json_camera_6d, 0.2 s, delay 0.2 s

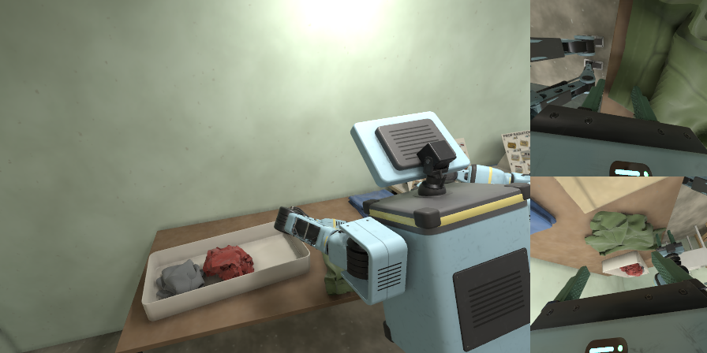R 676 145 1194, -63 72 28, 5 40 -91, 110. L 404 454 1073, 9 91 40, -19 -38 91, 47. Base. Camera 906, -9 -91 -40
{"right": {"position": [0.676, 0.145, 1.194], "rotation": [0.773, 0.565, 0.288, 0.047, 0.403, -0.914], "gripper": 0.110}, "left": {"position": [0.404, 0.454, 1.073], "rotation": [-0.978, 0.159, -0.134, -0.185, -0.376, 0.908], "gripper": 0.047}, "base": [0.000, 0.000, 0.000]}

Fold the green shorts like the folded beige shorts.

{"right": {"position": [0.688, 0.124, 1.206], "rotation": [0.690, 0.658, 0.300, 0.016, 0.401, -0.916], "gripper": 0.110}, "left": {"position": [0.406, 0.467, 1.079], "rotation": [-0.978, 0.161, -0.135, -0.187, -0.377, 0.907], "gripper": 0.042}, "base": [0.000, 0.000, 0.000]}
